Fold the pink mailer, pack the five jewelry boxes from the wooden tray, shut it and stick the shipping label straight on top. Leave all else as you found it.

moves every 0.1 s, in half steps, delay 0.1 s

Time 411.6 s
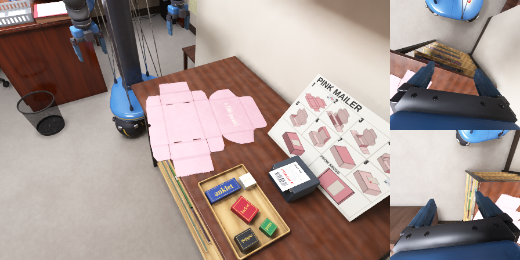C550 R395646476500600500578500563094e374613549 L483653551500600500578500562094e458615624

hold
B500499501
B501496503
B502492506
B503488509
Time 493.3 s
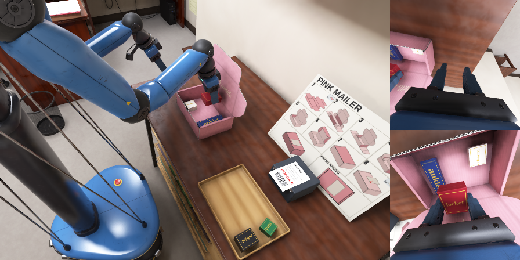C550 R522667439521597510458500591055e460616371 L468657476538591518457500590040e378626429

hold
hold
hold
R503542500
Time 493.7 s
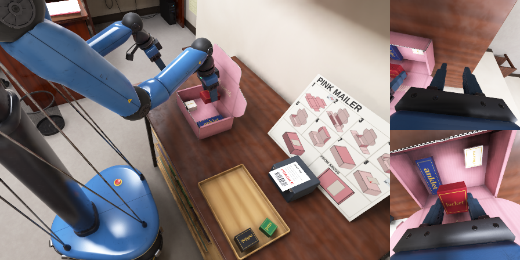C550 R522667441521597510457500590055e460616371 L468657476538591518457500590040e378626429

R504584501501500499500
R503596500
R500586500
R499560499
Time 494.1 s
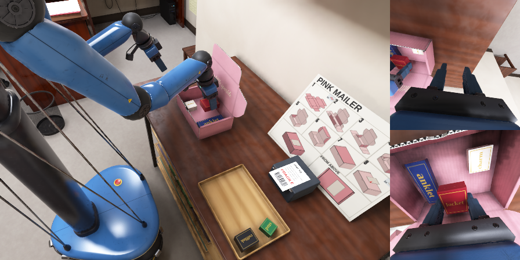C550 R523684441522597510457500590055e461615372 L468657476538591518457500590040e378626429

R499534499501500501514
R500514500501500501506
hold
hold
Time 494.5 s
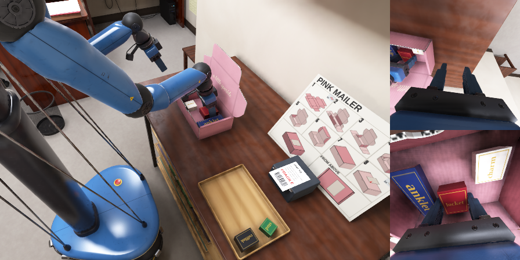C550 R522690441521597511457499590069e462615373 L468657476538591518457500590040e378626429

hold
hold
hold
hold
R500450500
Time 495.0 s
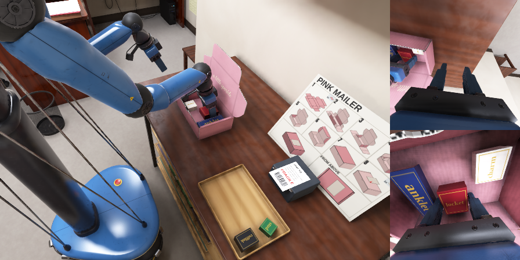C550 R522690441521597511457499590061e462615373 L468657476538591518457500590040e378626429

R502404494500502500495
R508398473500508500500
R515420441499516499500
R523454405499526499505
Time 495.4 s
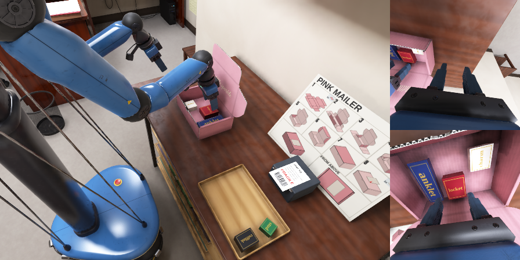C550 R524673437522597510461499592061e459618367 L468657476538591518457500590040e378626429

R531484375499534501500
R534496362499538501500
R534498362499540501500
R536502363499538501500
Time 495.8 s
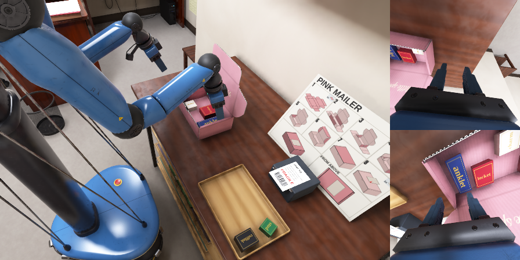C550 R531668410524597504486499599056e455623355 L468657476538591518457500590040e378626429

R539502366499538499500
R542504366499538499500
R542506366497538500500
R542504366497538500500
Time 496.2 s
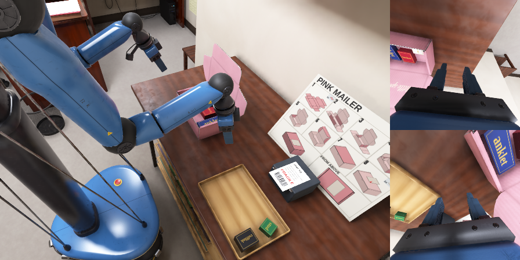C550 R539669381524597497514499599056e454624346 L468657476538591518457500590040e378626429

R543504367500538500500
R544502366500538500500
R546502364497538500500
R544502366497538500500
